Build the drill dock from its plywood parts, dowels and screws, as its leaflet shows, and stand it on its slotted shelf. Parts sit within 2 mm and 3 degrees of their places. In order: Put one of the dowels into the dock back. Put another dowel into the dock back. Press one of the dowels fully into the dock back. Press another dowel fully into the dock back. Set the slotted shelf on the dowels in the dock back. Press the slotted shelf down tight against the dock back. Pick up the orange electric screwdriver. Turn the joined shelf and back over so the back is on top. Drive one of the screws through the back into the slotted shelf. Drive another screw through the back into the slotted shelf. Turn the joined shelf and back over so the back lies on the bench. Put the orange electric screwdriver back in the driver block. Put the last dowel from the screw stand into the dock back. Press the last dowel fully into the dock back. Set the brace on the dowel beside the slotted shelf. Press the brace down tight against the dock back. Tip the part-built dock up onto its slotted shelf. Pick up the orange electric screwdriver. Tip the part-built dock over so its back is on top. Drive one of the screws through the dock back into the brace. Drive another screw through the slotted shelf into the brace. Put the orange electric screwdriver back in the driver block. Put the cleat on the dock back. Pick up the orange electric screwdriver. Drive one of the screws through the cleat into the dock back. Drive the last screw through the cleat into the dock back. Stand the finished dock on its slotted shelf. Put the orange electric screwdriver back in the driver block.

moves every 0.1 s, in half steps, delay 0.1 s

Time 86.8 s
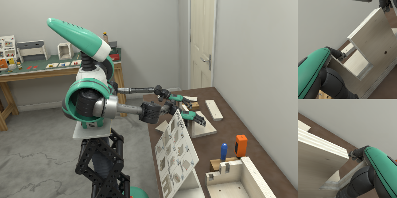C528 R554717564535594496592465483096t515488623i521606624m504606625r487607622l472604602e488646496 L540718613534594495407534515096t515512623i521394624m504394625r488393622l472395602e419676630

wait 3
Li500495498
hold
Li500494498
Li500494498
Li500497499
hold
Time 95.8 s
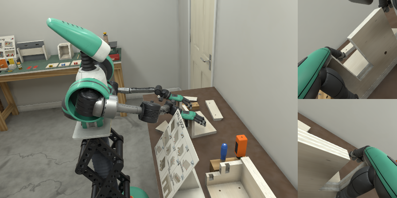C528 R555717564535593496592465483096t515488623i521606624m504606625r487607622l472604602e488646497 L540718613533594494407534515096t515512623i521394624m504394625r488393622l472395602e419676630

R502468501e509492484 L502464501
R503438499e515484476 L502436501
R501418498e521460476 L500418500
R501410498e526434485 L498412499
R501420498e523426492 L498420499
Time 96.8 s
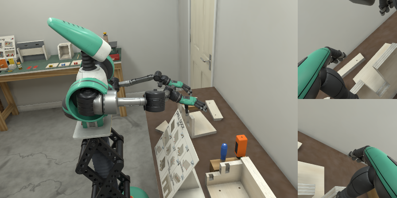C528 R555691564535594496592465484096t515488623i521606624m504606625r487607622l472604602e495628491 L541692613533594494407533515096t515512623i521394624m504394625r488393622l472395602e421671636

hold
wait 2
E498499
E482493
E453483
E419471
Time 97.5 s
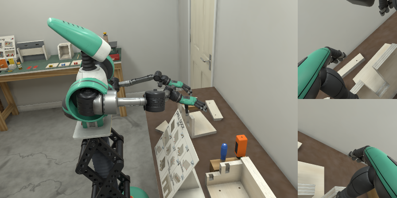C528 R555691564535594496592465484096t515488623i521606624m504606625r487607622l472604602e495628491 L541692613533594494407533515096t515512623i521394624m504394625r488393622l472395602e421671636

E392461
E382457
E391461
E418471
hold
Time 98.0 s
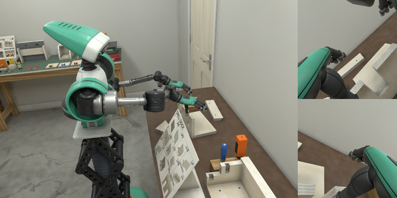C528 R555691564535594496592465484096t515488623i521606624m504606625r487607622l472604602e495628491 L541692613533594494407533515096t515512623i521394624m504394625r488393622l472395602e421671636

hold
hold
hold
hold
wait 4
Ri501500500m501500500r500484501l500495503
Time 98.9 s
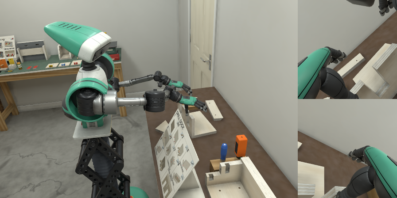C528 R555691564535594496592465484096t515488623i521606624m504606625r487607622l472604602e495628491 L541692613533594494407533515096t515512623i521394624m504394625r488393622l472395602e421671636

Ri502500500r500456492l502471507
Ri502500500m502500500r502439465l507442491
Rr503454448l507442462
Rr502481457l503468453
Rl501494469
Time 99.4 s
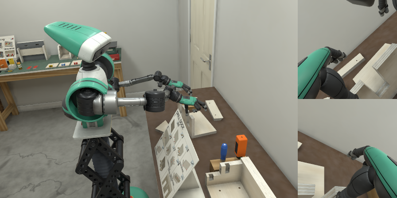C528 R555691564535594496592465484096t515488623i523606624m506606625r490540579l478538581e495628491 L541692613533594494407533515096t515512623i521394624m504394625r488393622l472395602e421671636

Rl500501491
Rr500500498l501500498
Rl501500498
Rr500500499l500501497
Rl500501499
Rl500501499
R502498493t500504501i500493501m500496500 L496494501
R511494476499500502500t500509501i500488501m500491500 L490480507501496502500
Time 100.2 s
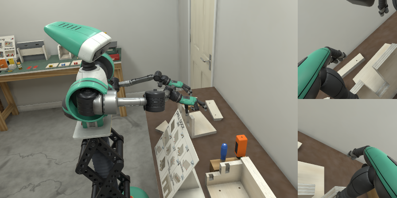C528 R555691564535594496592465484096t515488623i523606624m506606625r490540566l478539560e495628491 L541692613533594494407533515096t515512623i521394624m504394625r488393622l472395602e421671636

R521488454500498506500i501493501m500488500 L479462515501490504500
R532480432500494508500t500506500i501495500m500495500 L469444522500486506500
R539476415499494511500t500506500i500497500m500495500 L462430526500484508500
R545474407500494513500t500508501r500500499 L459422529501482510500
R546474404500494513500t500502500i500501500m500499500 L457420532501480510500
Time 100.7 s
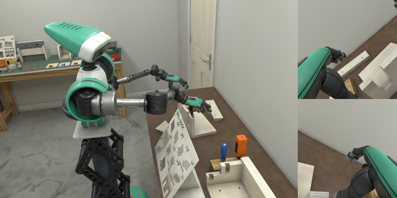C528 R562688550530595497594470487081t515499624i524593626m506595625r490540566l478539560e497623478 L534681618529596497405529506096t515512623i521394624m504394625r488393622l472395602e419668639

R548474404500492513500i500499500m500499500 L456418534501480510500
R546474404500492513500t500499500i500499500 L456420534501480510500
R546472404500494513500 L461426531501482510500
R546474403500494513500 L468438524501486510500
R548474402500492513500 L476454518500490508500
